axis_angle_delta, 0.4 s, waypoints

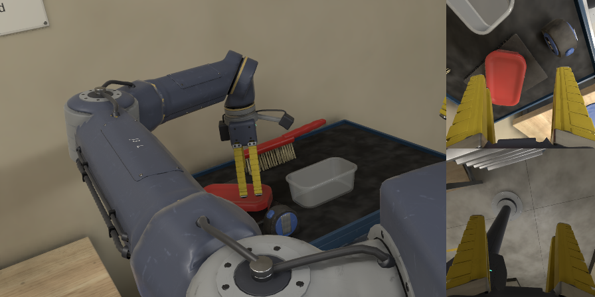R 429 -124 1255, 0 0 -100, 16 -99 0, 110. L 713 246 1051, -1 -1 -100, -100 1 1, 109. Camera -229 235 1541, 92 6 -39, 0 -99 -14

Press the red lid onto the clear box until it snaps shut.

right position: 0.0 0.0 0.0
left position: 4.5 2.9 -0.7; rotation: 0.03 -0.03 -1.00 15.3
